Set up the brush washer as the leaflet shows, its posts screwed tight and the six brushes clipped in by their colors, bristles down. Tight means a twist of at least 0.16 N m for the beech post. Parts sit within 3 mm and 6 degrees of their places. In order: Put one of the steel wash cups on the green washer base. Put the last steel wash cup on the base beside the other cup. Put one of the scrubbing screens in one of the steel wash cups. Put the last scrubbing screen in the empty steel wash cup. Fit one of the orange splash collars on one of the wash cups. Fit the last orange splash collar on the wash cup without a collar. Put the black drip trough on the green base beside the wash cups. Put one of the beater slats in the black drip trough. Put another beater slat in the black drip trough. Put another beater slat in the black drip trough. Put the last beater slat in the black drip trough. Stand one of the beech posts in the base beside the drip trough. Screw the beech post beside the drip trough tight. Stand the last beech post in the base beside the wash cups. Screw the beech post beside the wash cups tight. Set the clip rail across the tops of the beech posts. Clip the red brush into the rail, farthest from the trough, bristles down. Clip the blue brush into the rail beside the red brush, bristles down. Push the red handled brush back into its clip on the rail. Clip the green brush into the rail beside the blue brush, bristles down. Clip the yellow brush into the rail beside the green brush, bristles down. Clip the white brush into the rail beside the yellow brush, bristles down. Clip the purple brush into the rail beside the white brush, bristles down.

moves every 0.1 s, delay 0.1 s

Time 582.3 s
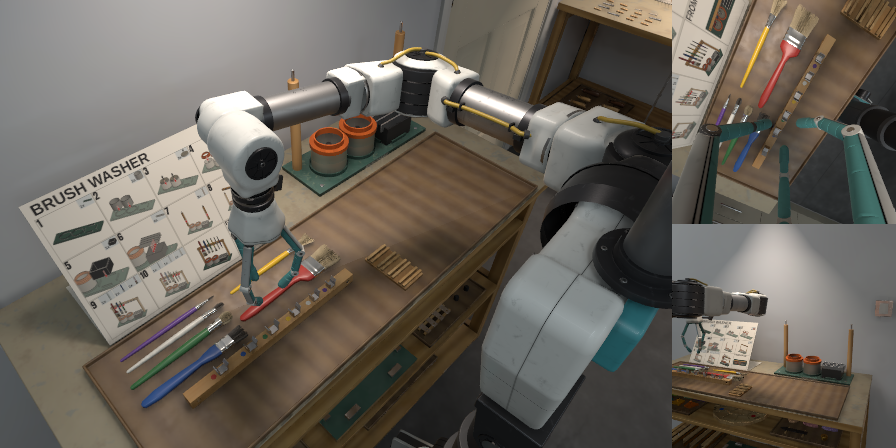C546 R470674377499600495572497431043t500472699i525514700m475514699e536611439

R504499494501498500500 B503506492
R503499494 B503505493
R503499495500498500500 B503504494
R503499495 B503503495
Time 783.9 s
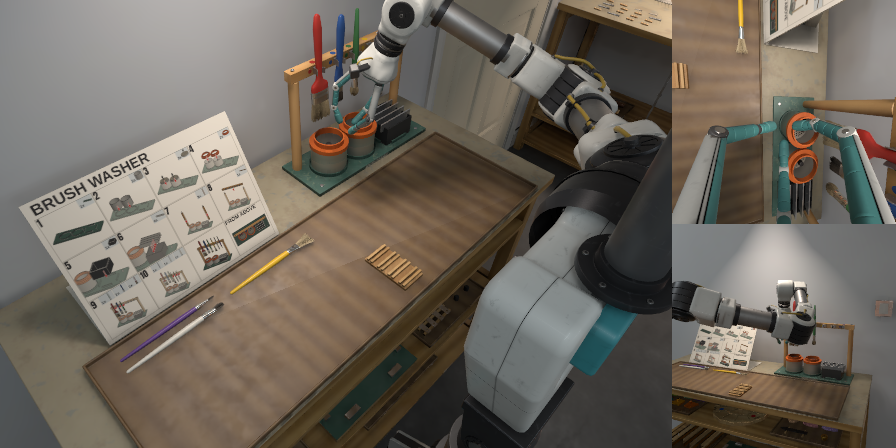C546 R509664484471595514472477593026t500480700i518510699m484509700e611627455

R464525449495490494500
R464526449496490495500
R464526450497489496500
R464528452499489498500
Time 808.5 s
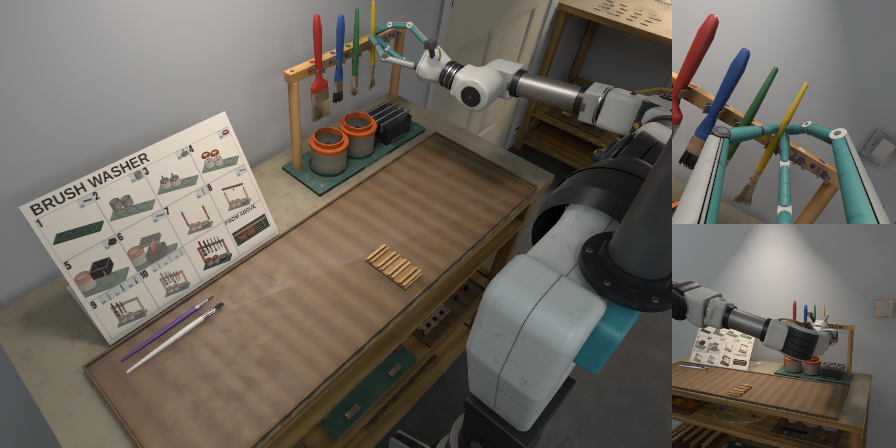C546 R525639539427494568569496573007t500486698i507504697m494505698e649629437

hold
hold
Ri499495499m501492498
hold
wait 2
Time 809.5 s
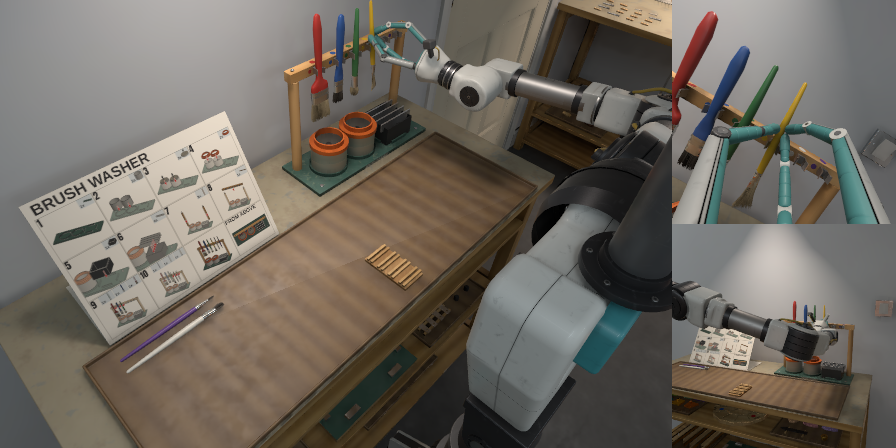C546 R524640539427494568569496573007t500487698i508504698m494505698e648629437

hold
R499497496
hold
hold
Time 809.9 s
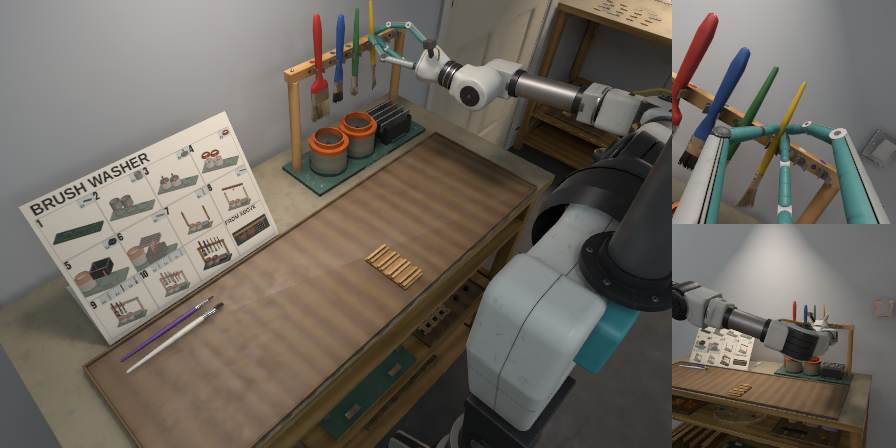C546 R524639539427494568569496573007t500487698i508504698m494505698e648629437

hold
R500498496
R501498496
hold
hold
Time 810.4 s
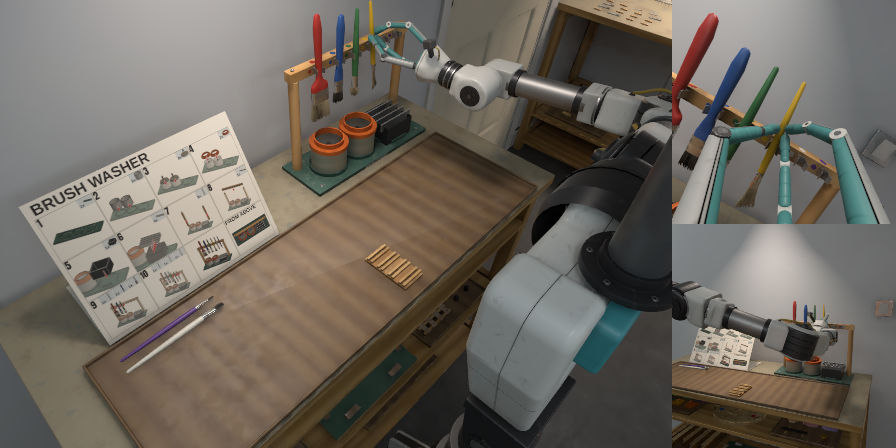C546 R524639539427494568569496573007t500487698i508504698m494505698e649629437

R501498497
hold
hold
hold
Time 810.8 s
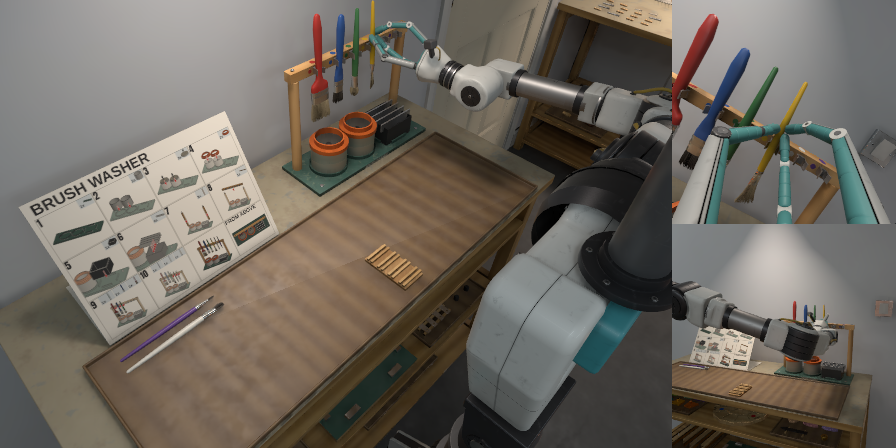C546 R525639539427494568569496573006t500487698i508504698m494505698e649629437

hold
hold
Rt500508498i498495499
hold
hold
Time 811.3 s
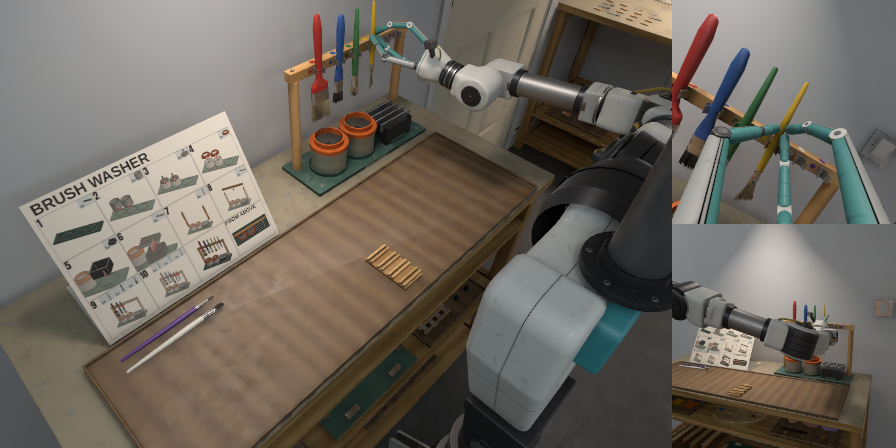C546 R525639539427494568569496573006t500487698i508504698m494504698e649629437

R501498496t500507498m500494499
R503498494t500506498i499496499m499495499
R505498490i500497499m499496500
R507498487t500505499
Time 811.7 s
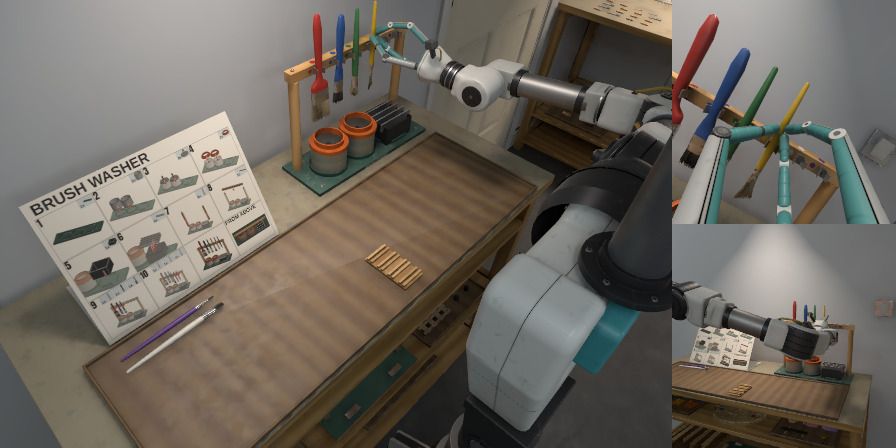C546 R525639538427494568569496573007t500487698i507504698m493504698e649628437

R508499482t500504499i497499498m502498499
R508501478i497499499
R506503475501500501500t500504499i498499499
R502505473501500502500t500505499i498498499m502498499
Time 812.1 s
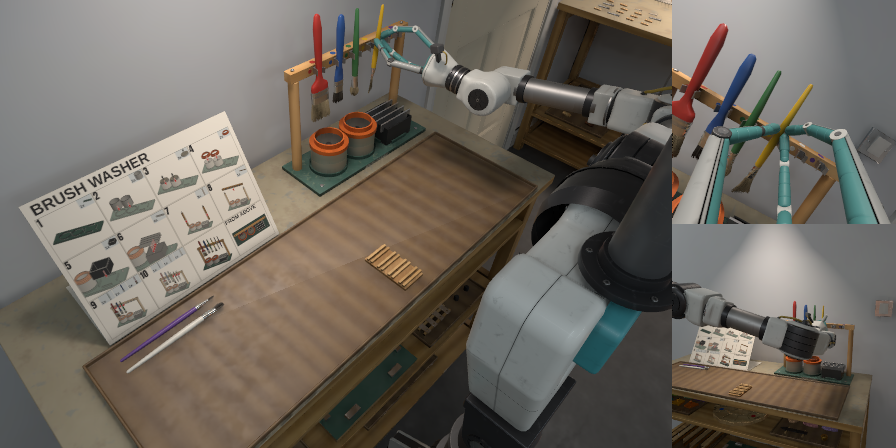C546 R528640533427495568569496573006t500487698i506505697m494505698e653627435

R497507475501500504500
R493510478501500505500
R489513481501500506500
R487514484501500505500t500504499
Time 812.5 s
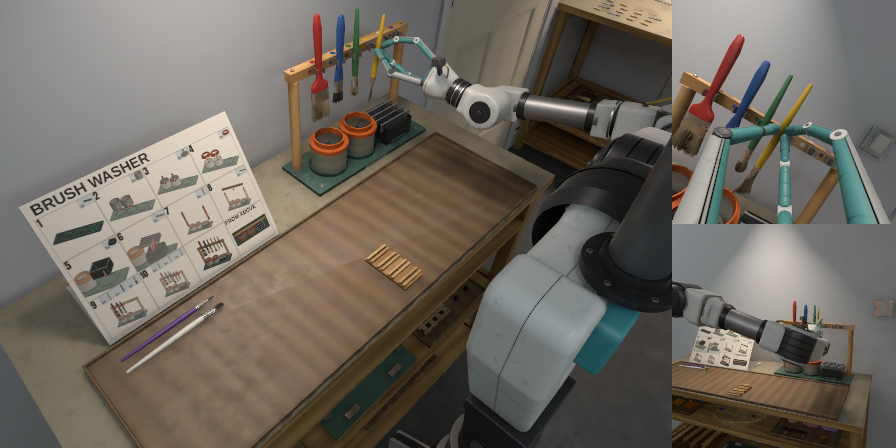C546 R527643526427491568569498573006t500487698i506505697m494505698e655630432

R486516487501500504500
R486519491
R489521495
R491524497
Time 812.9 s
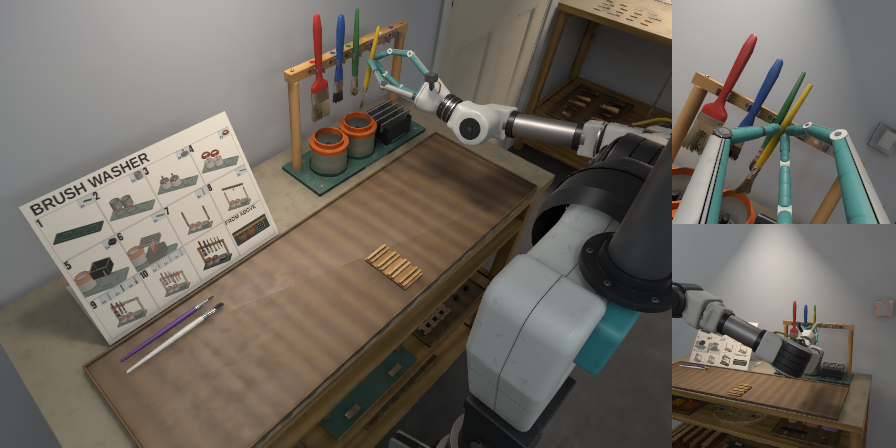C546 R523648523428488568569501573006t500487699i506505697m494505698e652639430

R494523498
R495523498
R496519498
R497516498
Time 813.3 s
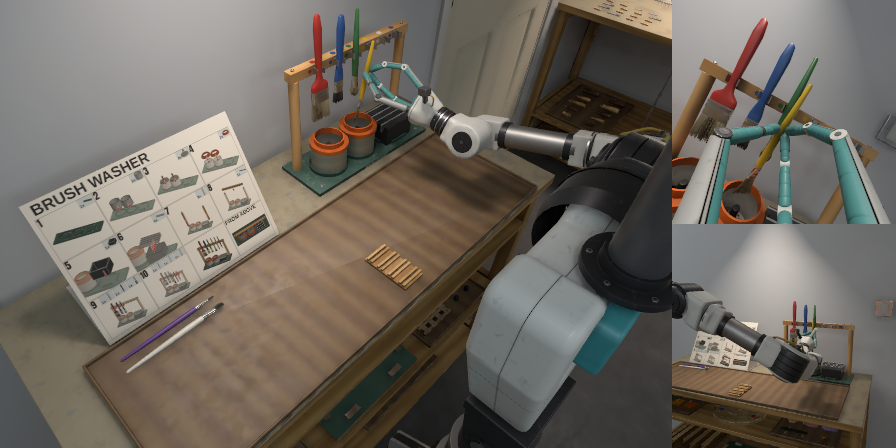C546 R521656523428487568569500573006t500487699i506505697m494505698e649644429

R498513498
R500508498
R500504498
hold
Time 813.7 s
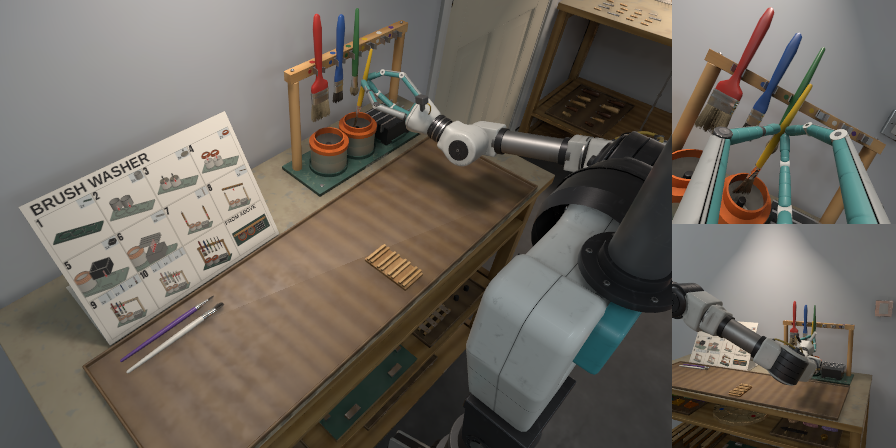C546 R521661523428487568569501573006t500487699i506505697m494505698e647646429

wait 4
R500498499
hold
R501498499
hold
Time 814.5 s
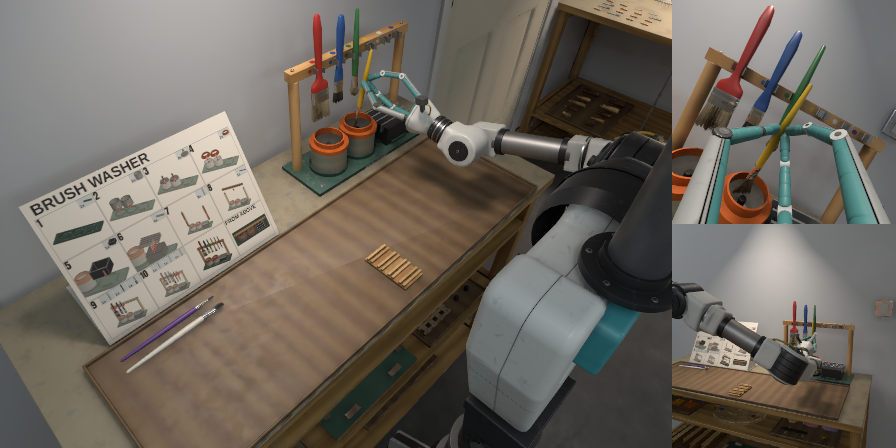C546 R521661523428488568569501573006t500487699i506505697m494505698e647646429

hold
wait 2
R502499497
R504499496501500500500
R506500496502500501500
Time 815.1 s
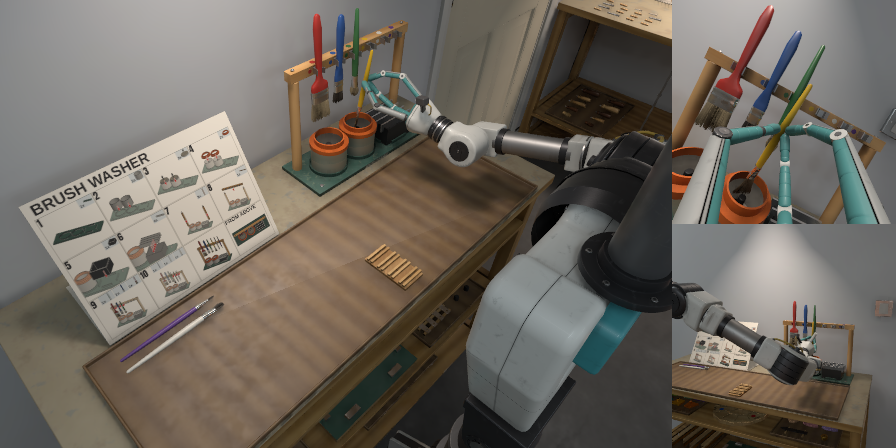C546 R521661523428488568569501573006t500487699i506505697m494505698e647646429

R507500495
R507501495502500501500
R506501495
R506502495502500501500
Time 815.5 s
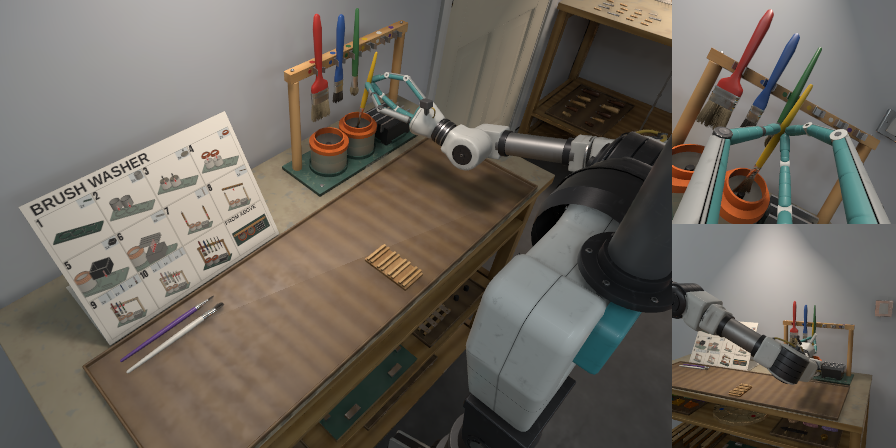C546 R523662522428486568569500573006t500487699i506505697m494505698e648645429

R505503495502501501500
R505504494503501501500
R504505494
R503506494503500500500
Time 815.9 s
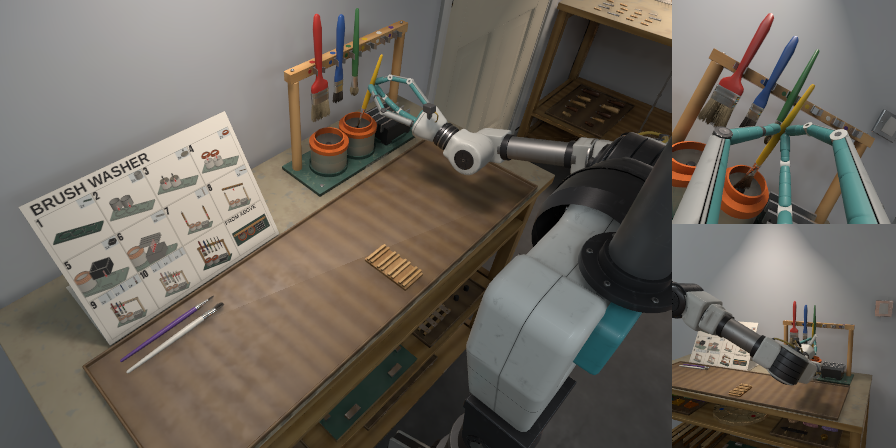C546 R525663521429483568569499572006t500487699i506506697m495505698e649645428

R502507495502500500500
R502507495502500500500
R502505495502500501500t500502500i498498500m502498500
R501505495502500501500
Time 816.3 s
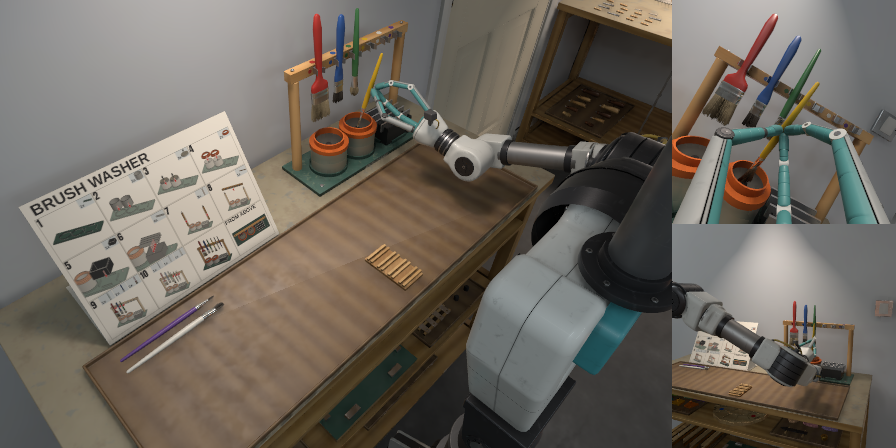C546 R526665520429481568569497572001t500491698i506503697m495503697e649646428

R500497498500500500500t500496502i504503502m496503502
R499495500t500501500i499500500m501500500
Rt500503499i496498499m503499499
hold
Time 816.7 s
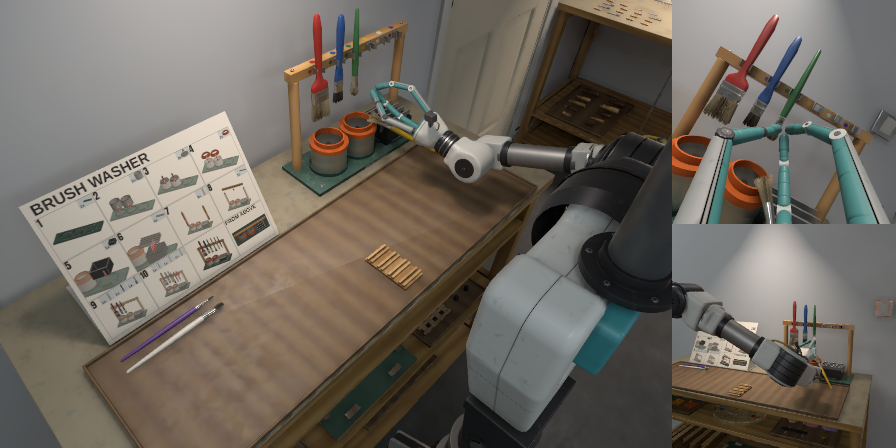C546 R526665520429481567569497572003t500491698i507504698m494504698e649647427

Ri497498499
Rt500496502i505503502m495503502
hold
hold
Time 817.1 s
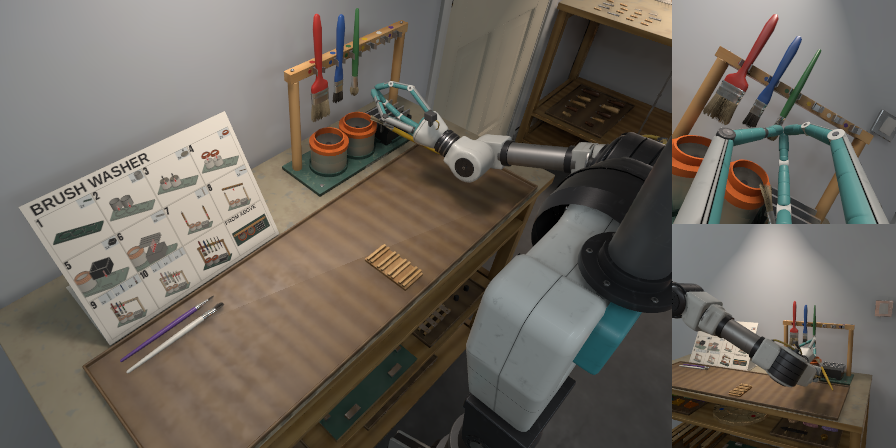C546 R526665520429481568569497572004t500491699i507504699m493504699e649647428

R501499498498500499500
R501500499495500499500t500498500i502501500m498501500
R500500500491499498500
R499500501488499497500
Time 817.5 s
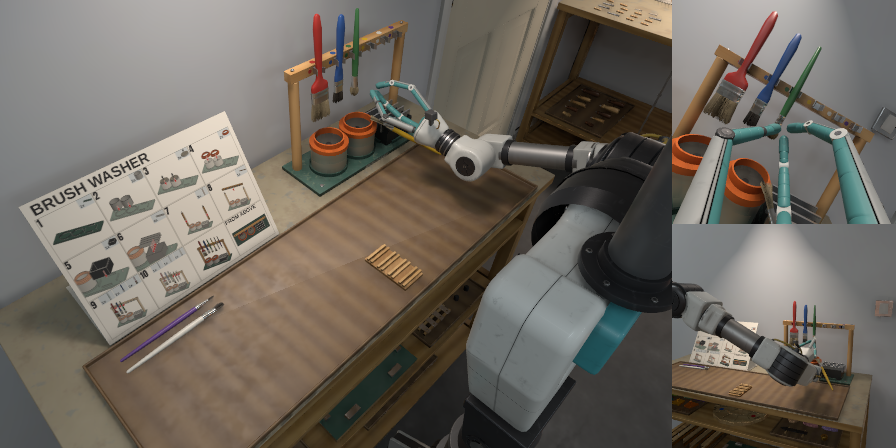C546 R526666520429484568569499572012t500488700i511506700m489506700e650646428

R498500502484499496500t500496500i503502500m497502500
R498501502481499495500t500498500i501501500m499501500
R498499502480498495500t500495500i505503500m495503500
R498499502479498495500t500499500i502501500m498501500
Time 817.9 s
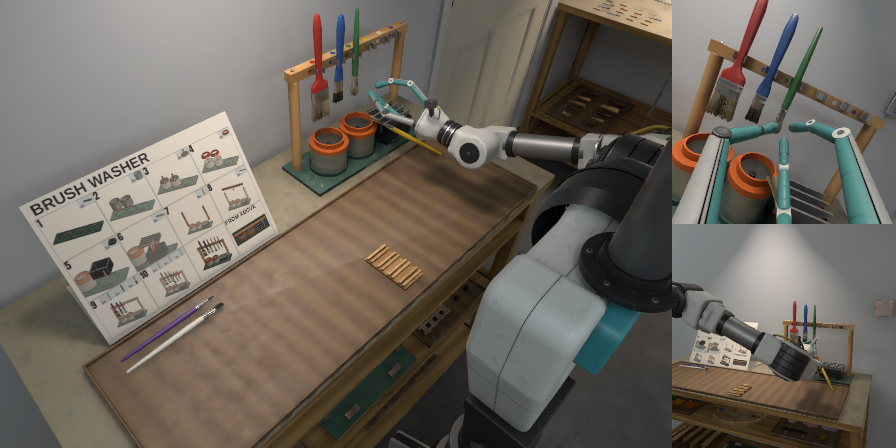C546 R526667521427499569568509572018t500484700i513507700m487508700e652642428

R498499501479498495500t500494500i505503500m495503500
R498499500478498495500t500498500i501501500m499501500
R498498499478498496500t500495500i504503500m496503500
R499497498479497497500i503502500
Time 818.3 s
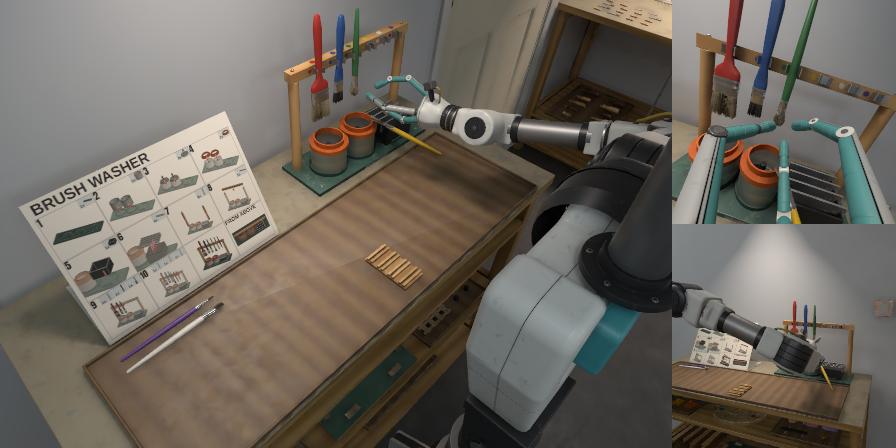C546 R526669522426519565567522570027t500480700i517510700m483510700e654636430

R501497499479497498500
R502498498479497499500
R506499498479496500500
R509501498479495501500e501521491
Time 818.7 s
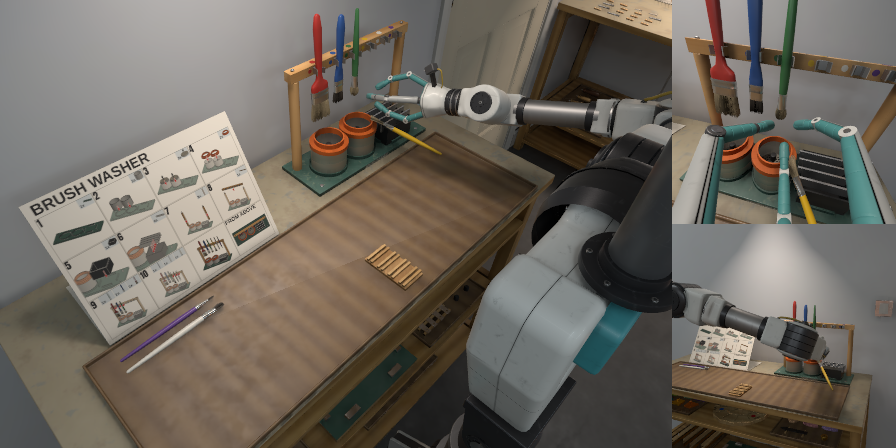C546 R527670521425535556566536566033t500477700i520512700m480512700e655627433

R514505497479494503500
R518508497479494504500
R521512497480493505500
R524515497480493505500
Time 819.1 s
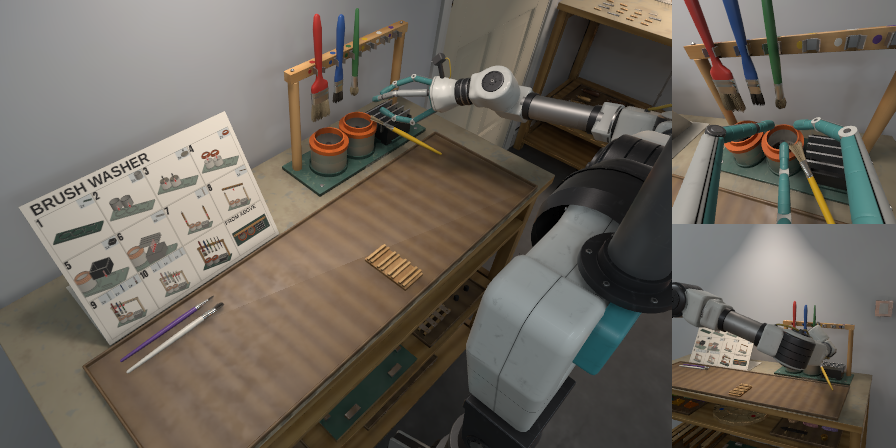C546 R531673520421545542561553559034t500477700i520512700m480512700e655632430

R526519496481493506500
R528522496481494507500
R528525497482495507500
R527526499484496507500
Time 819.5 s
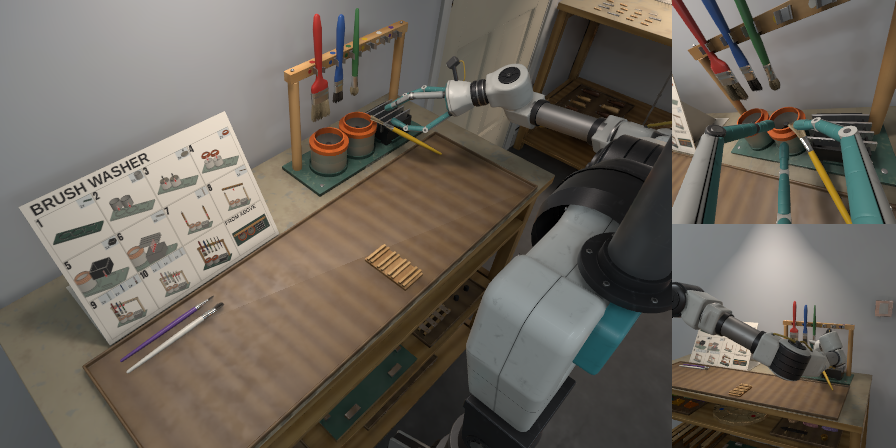C546 R539679518415547525553569550034t500477700i520512700m480512700e654640427

R523525500486497506500
R519523500488497505500
R515518500491498504500
R511514500493499503500
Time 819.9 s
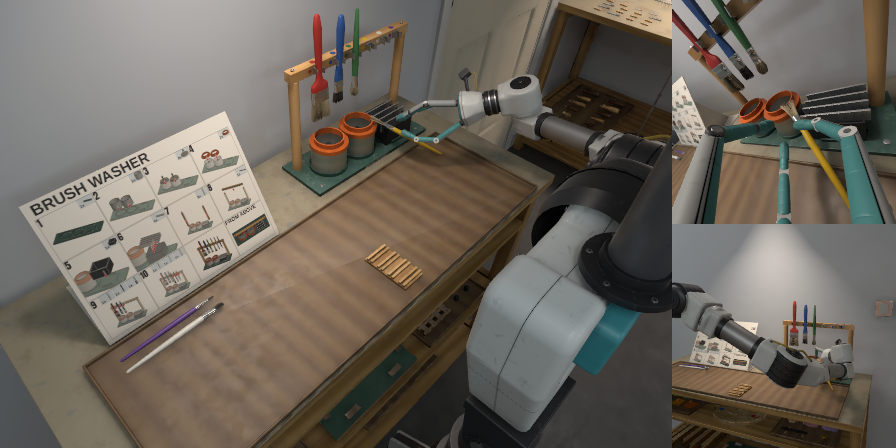C546 R546687517411544515546579540034t500477700i520512700m480512700e651646426

R507508499
hold
hold
hold
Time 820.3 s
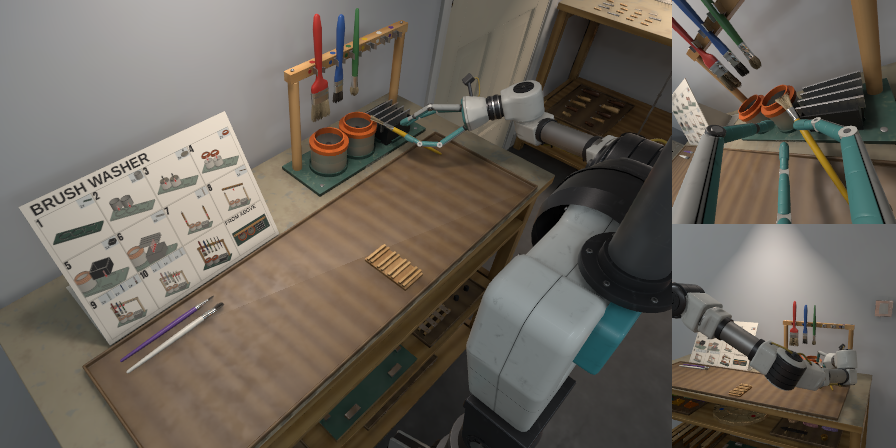C546 R548690518410543512544582537034t500477700i520512700m480512700e649649426

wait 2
R501499499
R502501499
R503503500499499500500
R503504500
R504504501
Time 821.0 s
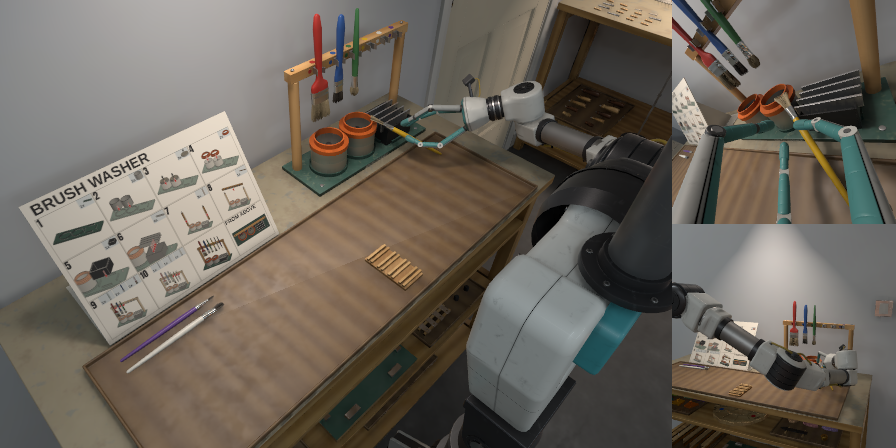C546 R549691518410543512544582537034t500477700i520512700m480512700e649649426

R504504501499500499500
R504504501
R504504501
R504505501
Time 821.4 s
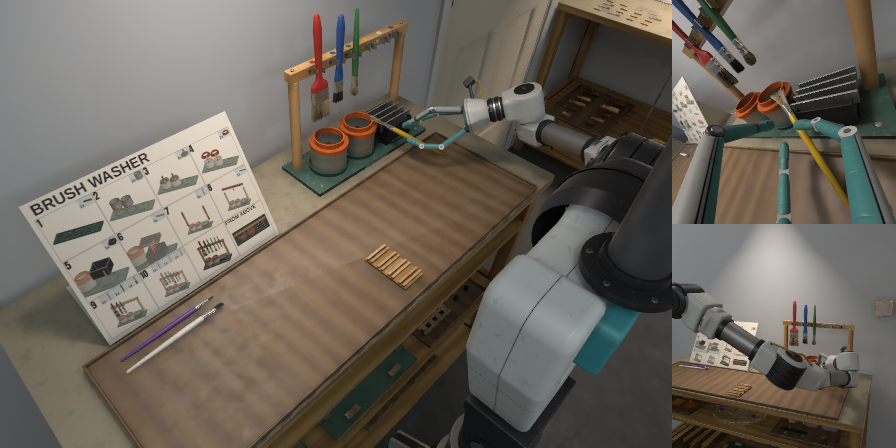C546 R550693519411543511544582536034t500477700i520512700m480512700e648649427

R504505500
R503505500
R503504501500500499500
R503504501
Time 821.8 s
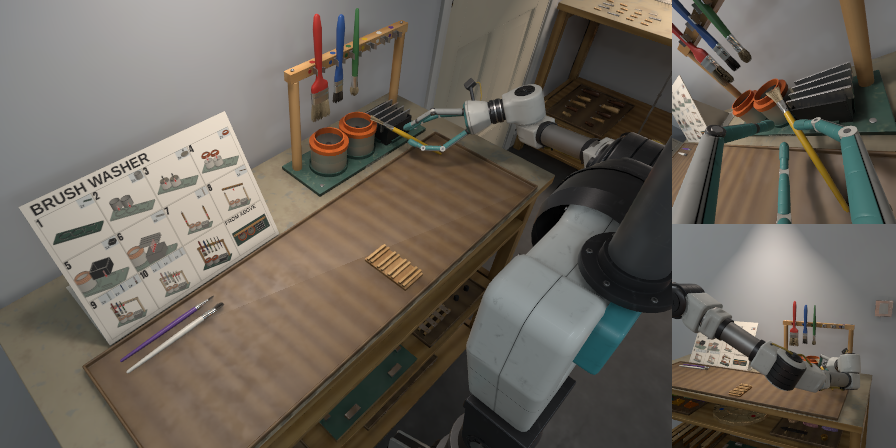C546 R551695519411544511545582536034t500477700i520512700m480512700e647650427

R504504501
R504505501
R504505501
R503505501
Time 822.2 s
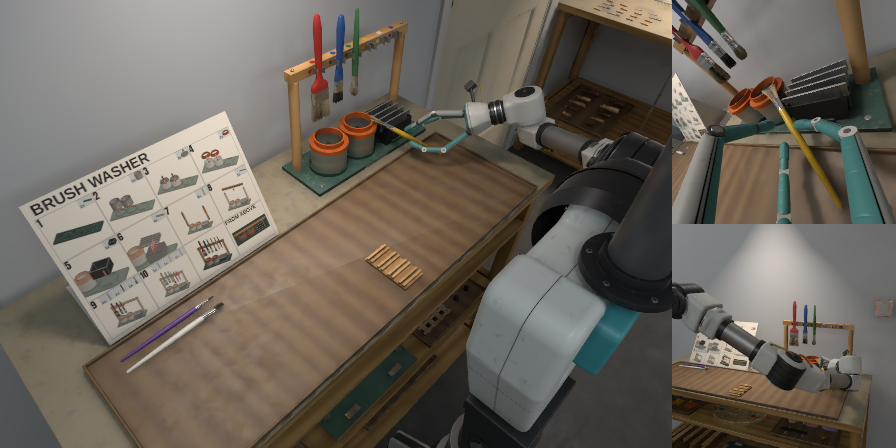C546 R552697520411544511545582535034t500477700i520512700m480512700e646650428

R503505501
R503505500
R503505500
R503505500
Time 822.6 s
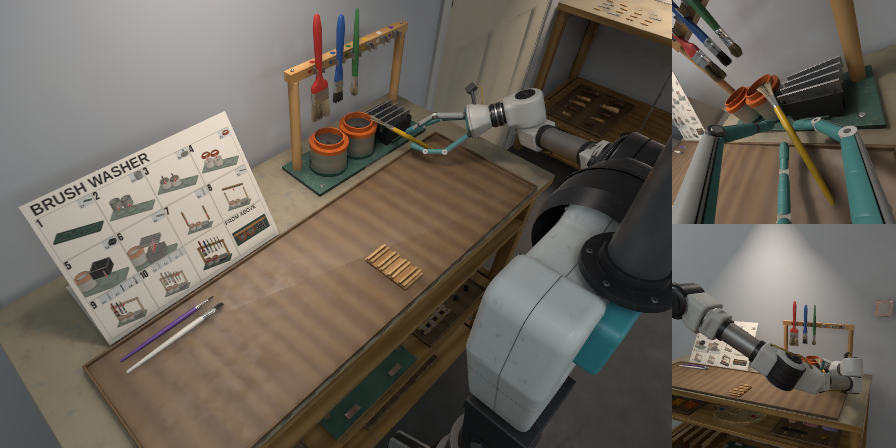C546 R553699521411544511545582535034t500477700i520512700m480512700e644651428

R503505501500500500500t500501500i499499500m501499500
R503504501t500505498i494496498m507496498
R503503500t500503500i498498500m502498500
R503503500t500504499i495497499m505497499
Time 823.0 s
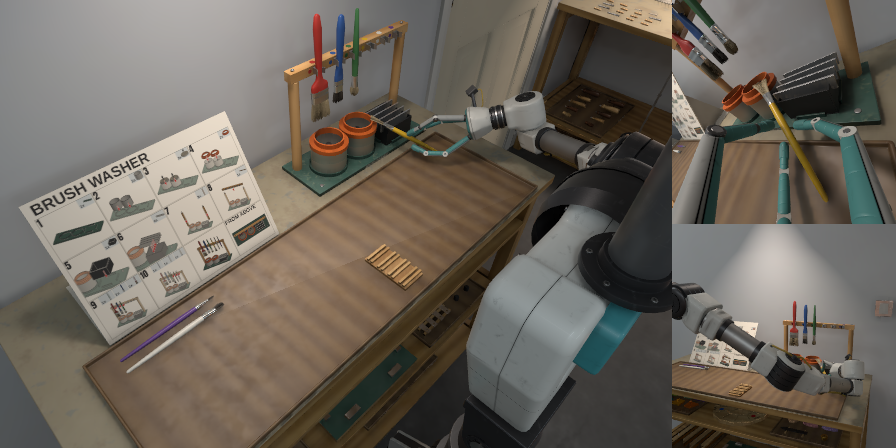C546 R554702522411544511545582535030t500478699i519511699m482511699e643652429

R502503499t500499501i501501501m498501501
hold
hold
hold
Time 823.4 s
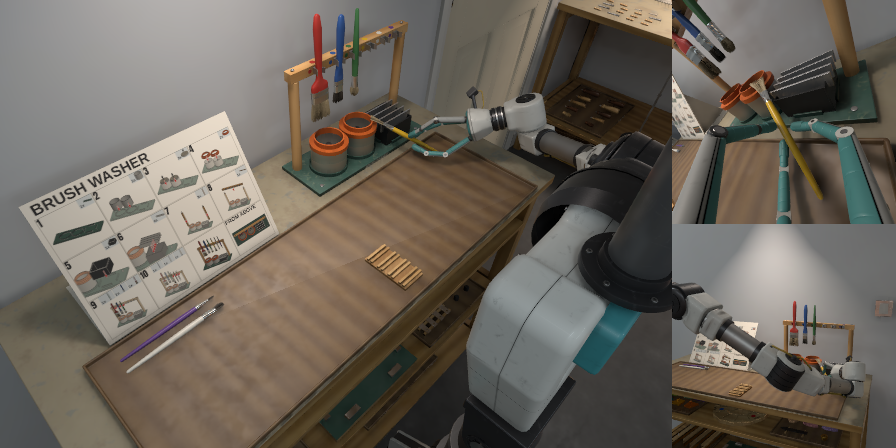C546 R555703522411544511545582535026t500480699i516510699m483510700e642653429

R501499498t500501500i499499500m501499500
R502499498t500507500i496497500m505497500
Rt500510500
Rt500505500i496498500m505497500
Rt500504500i495498500m505497500
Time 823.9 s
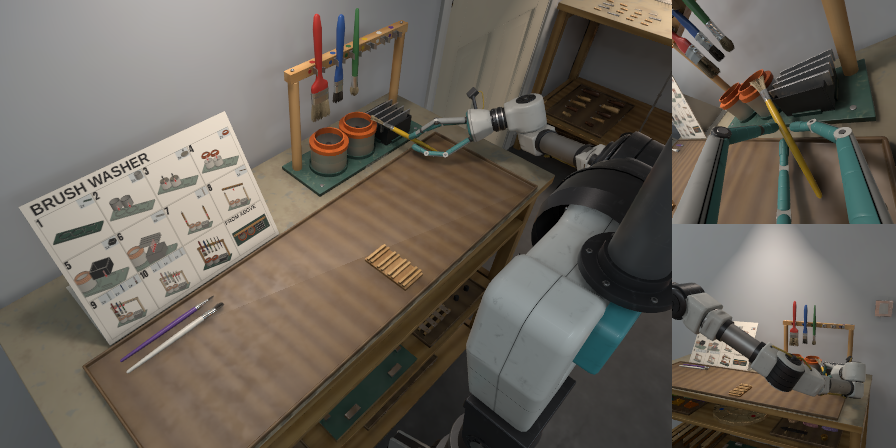C546 R555703522411544511545582535017t500486700i514508700m487508700e642653429

Rt500502499i498499499m501499499
Rt500506498i494496498m505497498
Rm504498498
Rt500506499i493496498
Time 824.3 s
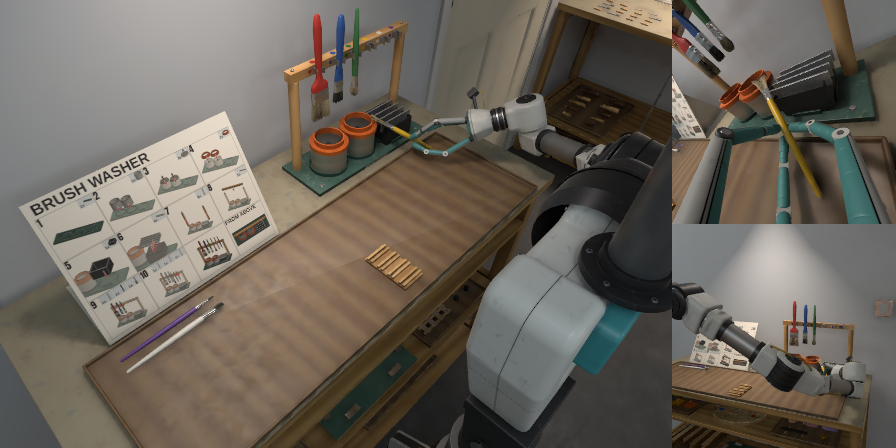C546 R555703522411544511545582535012t500488699i513507700m490505699e642653429

Rt500504499i494496498
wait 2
R501496498
R502492497500500499500
R504487497500500498500
R506483497499500496500
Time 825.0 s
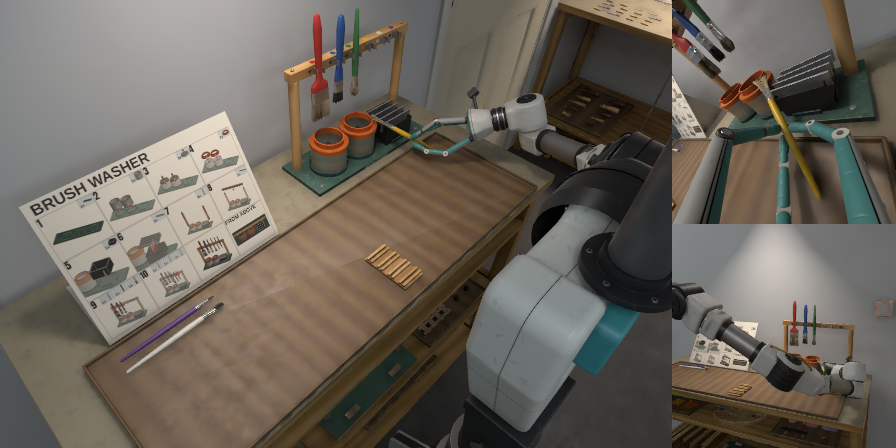C546 R556703522411545511545582535010t500489699i512507700m491505699e642653429

R508478497499500493500
R510475497498500489500
R512471497498499485500
R513470496497499482500
